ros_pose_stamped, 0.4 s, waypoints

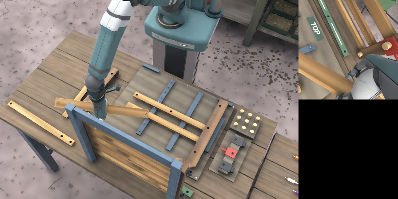R 526 -120 159, -54 -15 -83, 81 18 -56, 20, tips 16 23 124, 16 71 125, 6 45 63. Base. Camera 1111 349 1397, -48 -21 -85, -39 92 0
pose: {position: {x: 0.5261, y: -0.1198, z: 0.1593}, orientation: {x: -0.596, y: -0.748, z: 0.237, w: 0.170}}
gripper: {position: 0.0204}
thumb: {thumb_x: 0.0158, thumb_y: 0.0226, thumb_z: 0.1241}
index: {index_x: 0.0159, index_y: 0.0714, index_z: 0.1254}
middle: {middle_x: 0.0062, middle_y: 0.0446, middle_z: 0.0628}
base: {forward: 0.0000, left: 0.0000, turn_left: 0.000}

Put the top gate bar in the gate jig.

pose: {position: {x: 0.5150, y: 0.0162, z: 0.1477}, orientation: {x: -0.716, y: -0.691, z: 0.062, w: 0.074}}
gripper: {position: 0.0056}
thumb: {thumb_x: 0.0181, thumb_y: 0.0453, thumb_z: 0.1180}
index: {index_x: 0.0184, index_y: 0.0485, index_z: 0.1190}
middle: {middle_x: 0.0062, middle_y: 0.0446, middle_z: 0.0627}
